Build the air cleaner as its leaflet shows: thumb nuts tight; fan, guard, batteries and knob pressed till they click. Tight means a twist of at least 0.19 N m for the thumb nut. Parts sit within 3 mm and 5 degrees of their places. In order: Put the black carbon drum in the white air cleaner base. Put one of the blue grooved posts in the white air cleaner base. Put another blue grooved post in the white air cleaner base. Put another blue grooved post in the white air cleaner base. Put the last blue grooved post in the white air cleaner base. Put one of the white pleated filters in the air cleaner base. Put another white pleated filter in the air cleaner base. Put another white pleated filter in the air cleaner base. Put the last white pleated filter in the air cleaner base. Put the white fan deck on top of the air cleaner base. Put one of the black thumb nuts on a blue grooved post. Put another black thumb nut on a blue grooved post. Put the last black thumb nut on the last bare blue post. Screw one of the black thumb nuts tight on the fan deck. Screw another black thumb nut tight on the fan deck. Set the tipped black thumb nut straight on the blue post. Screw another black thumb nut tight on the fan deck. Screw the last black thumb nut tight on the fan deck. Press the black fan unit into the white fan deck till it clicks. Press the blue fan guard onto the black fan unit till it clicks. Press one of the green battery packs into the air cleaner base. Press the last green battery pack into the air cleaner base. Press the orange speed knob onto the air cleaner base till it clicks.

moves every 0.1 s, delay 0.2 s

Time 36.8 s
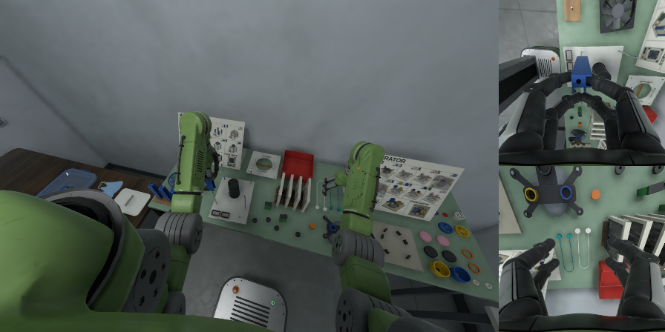C552 R592672342500600500404500528078t518453646i518547647m482547647r482453647e564626272 L455651352501600498524501597013t518510646i518481646m482495645r482505645e452614280 E516552

L500505499
L500505499
L500505499
L500506498
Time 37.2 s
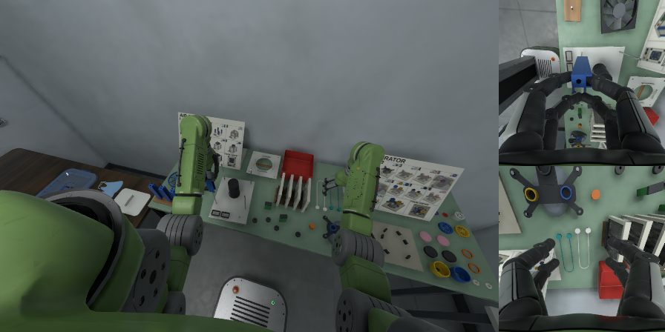C552 R592672342500600500404500528078t518453646i518547647m482547647r482453647e564626272 L455653353501600498524501597013t518510646i518481646m482495645r482505645e452616280 E516552

L500505498
hold
hold
hold
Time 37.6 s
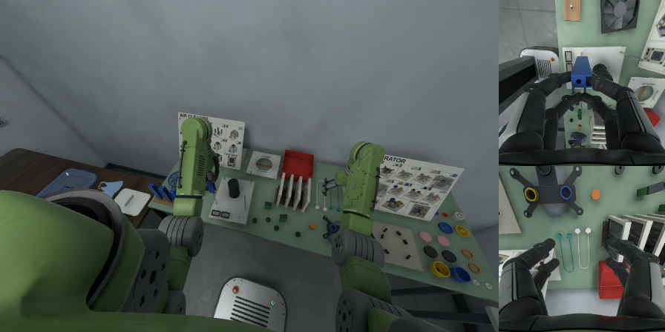C552 R592672342500600500404500528078t518453646i518547647m482547647r482453647e564626272 L455656352501600498524501597013t518510646i518481646m482495645r482505645e452618280 E516552

L500511499e500504500
L500524499e500510497
Re500498502 L500534499
L499537499
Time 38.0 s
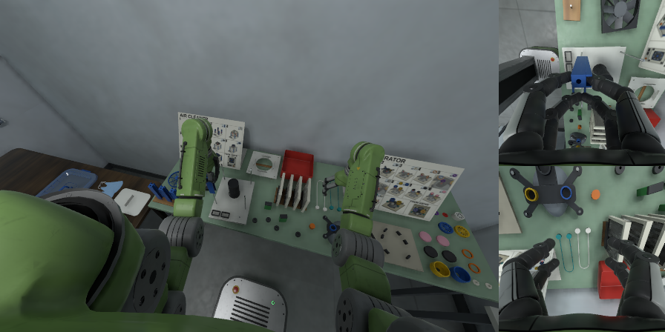C552 R592671342500600500404500528078t518453646i518547647m482547647r482453647e564626272 L455660352501600498524502597013t518510646i518481646m482495645r482505645e452619279 E516552

L499538499
L499539498
L500536499
L499533499
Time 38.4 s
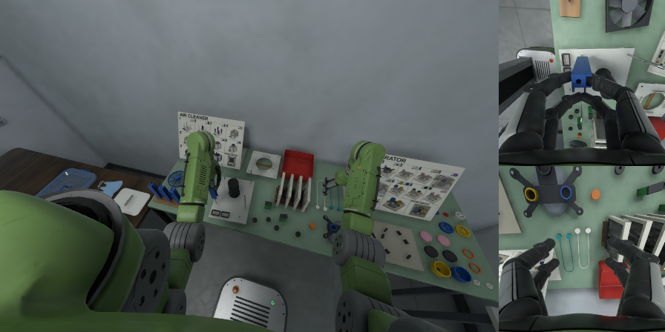C552 R592671342500600500404500528078t518453646i518547647m482547647r482453647e564625272 L455674352501600498524502597013t518510646i518481646m482495645r482505645e452628278 E516552

L499526499
L499518498
L499509498
hold
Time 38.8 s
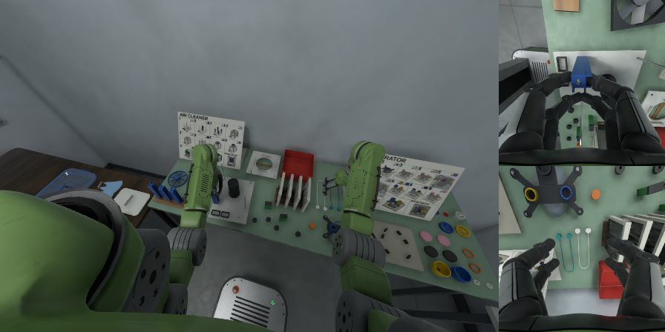C552 R592671342500600500404500528078t518453646i518547647m482547647r482453647e564625272 L455687352501600498524502597013t518510646i518481646m482495645r482505645e452632277 E516552

L499500499
hold
Lt500484492i500526489m500522488r500478488
Lt500494498i500509498m500508497r500492497
Lt500501500i500499500m500499500r500501500
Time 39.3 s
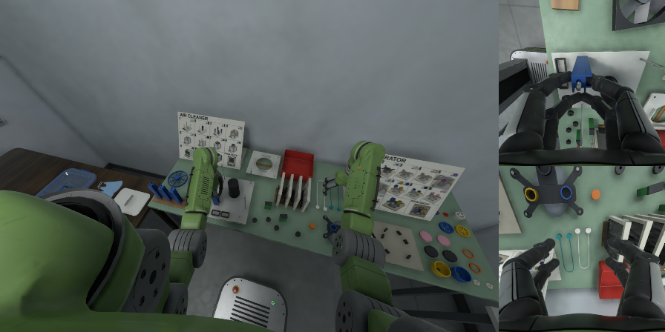C552 R592671342500600500404500528078t518453646i518547647m482547647r482453647e564625272 L455688352501600498524501597017t518512647i518479647m482494646r482507646e452633276 E516552

Lt500501500i500499500
Lt500502499i500499499m500499499r500501499
Lt500502499i500498499m500498499r500502499
Lt500506500i500495500m500493500r500507500
Lt500513500i500490500m500484501r500515501
Lt500520500i500486500m500480501r500520501
